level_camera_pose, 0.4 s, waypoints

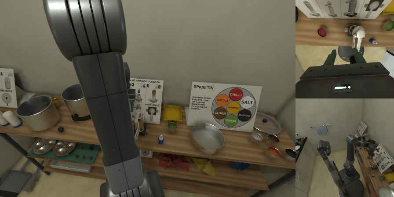R -117 514 520, -1 100 0, 100 1 -2, 56. Base. Camera 1531, 0 65 76, 100 0 0
R471628380499600500600501498056 B500500500

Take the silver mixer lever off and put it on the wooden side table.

R482629384500600500599500485056
